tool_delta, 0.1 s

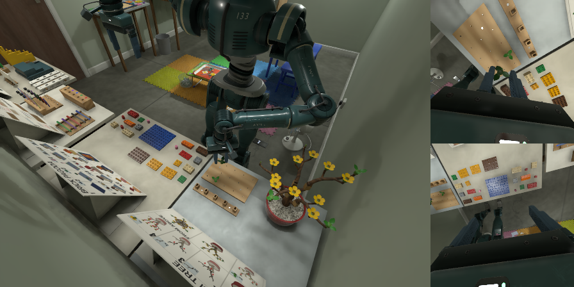R -332 325 741, 0 100 0, -83 0 56, 110. L 27 629 454, -1 100 0, -99 -1 -15, 31. Base. Camera 779, 0 76 65, 100 -1 0

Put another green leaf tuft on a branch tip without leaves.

R500500500 L509454464501499500496 B500500500
